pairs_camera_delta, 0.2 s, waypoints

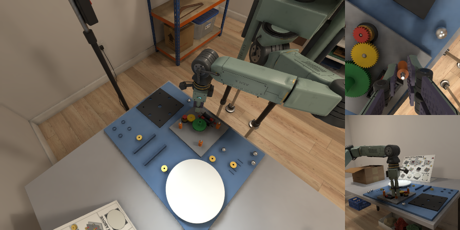R 115 -37 718, 4 52 85, 23 -83 50, 14. Base. Camera 666, -4 -52 -85

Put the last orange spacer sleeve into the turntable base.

position x=-1 y=+6 z=+9 rotation rx=-0.1 ry=+0.0 rz=-0.3 grip=-5 | base forward=-1 left=+0 turn_left=+0.0
